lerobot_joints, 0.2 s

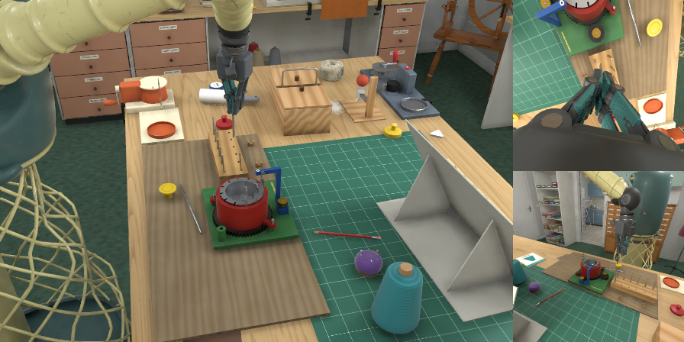R joints 122 35 47 118 -76 -59 24, 636 -122 254, 0 0 -100, -71 71 0, 2. Torso joints 846. Base. Camera 218 -1276 919, 31 75 -58, 92 -38 0
{"j1.pos": 121.8, "j2.pos": 35.1, "j3.pos": 47.4, "j4.pos": 118.4, "j5.pos": -75.7, "j6.pos": -59.2, "j7.pos": 24.3, "grip.pos": 2, "t1.pos": 846.5, "forward.pos": 0.0, "left.pos": 0.0, "turn_left.pos": 0.0}

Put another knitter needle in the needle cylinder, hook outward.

{"j1.pos": 123.5, "j2.pos": 36.3, "j3.pos": 46.2, "j4.pos": 119.5, "j5.pos": -75.1, "j6.pos": -59.0, "j7.pos": 32.4, "grip.pos": 0, "t1.pos": 844.7, "forward.pos": 0.0, "left.pos": 0.0, "turn_left.pos": 0.0}
